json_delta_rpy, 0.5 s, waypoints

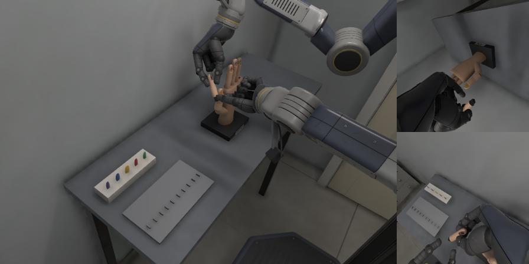R 467 25 225, -56 37 -74, 83 24 -51, 4, tips 14 37 123, 24 58 126, 5 53 123, -9 40 59, -20 38 54. L 414 40 209, 96 6 -28, 5 93 37, 16, tips 15 -25 124, 15 -69 125, 6 -43 74, -10 -40 66, -21 -39 59. Base. Camera 153 576 650, 38 -61 -69, -80 -59 9

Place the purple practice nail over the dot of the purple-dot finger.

{"right": {"position": {"x": 21.0, "y": -36.5, "z": 22.8}, "rotation": {"roll": -7.9, "pitch": -12.0, "yaw": -3.4}, "grip": 0.00, "thumb": {"thumb_x": 2.9, "thumb_y": 15.6, "thumb_z": -5.5}, "index": {"index_x": -3.5, "index_y": -16.4, "index_z": -6.6}, "middle": {"middle_x": 0.2, "middle_y": -2.4, "middle_z": -1.3}, "ring": {"ring_x": -0.2, "ring_y": 0.2, "ring_z": 0.2}, "little": {"little_x": 0.6, "little_y": -0.1, "little_z": 0.4}}, "left": {"position": {"x": -1.6, "y": 37.0, "z": -7.2}, "rotation": {"roll": -9.7, "pitch": 6.4, "yaw": 12.0}, "grip": 0.16, "thumb": {"thumb_x": 0.2, "thumb_y": 0.6, "thumb_z": 0.0}, "index": {"index_x": -0.1, "index_y": 0.2, "index_z": -0.1}, "middle": {"middle_x": -0.1, "middle_y": -0.2, "middle_z": -0.4}, "ring": {"ring_x": 0.0, "ring_y": -0.2, "ring_z": -0.3}, "little": {"little_x": 0.5, "little_y": -0.1, "little_z": -0.5}}, "base": {"forward": -0.1, "left": 0.1, "turn_left": 0.0}}
